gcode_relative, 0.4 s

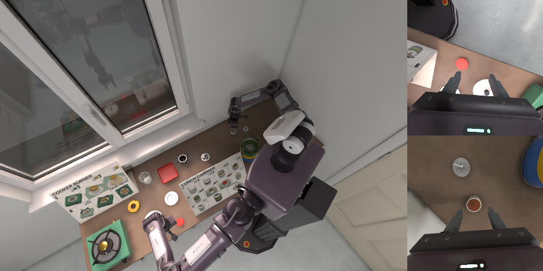R 491 -354 857, 0 0 -100, -65 76 0, 59. L 345 461 922, 0 0 -100, 9 100 0, 66. Base. Camera 52 351 2118, 39 -34 -85, -75 -65 -8

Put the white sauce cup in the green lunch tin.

T1 G91 G1 X-0.1 Y-0.4 Z-4.8 A0.0 B-0.3 C-0.4 S59.1
T2 G91 G1 X-0.3 Y0.1 Z0.1
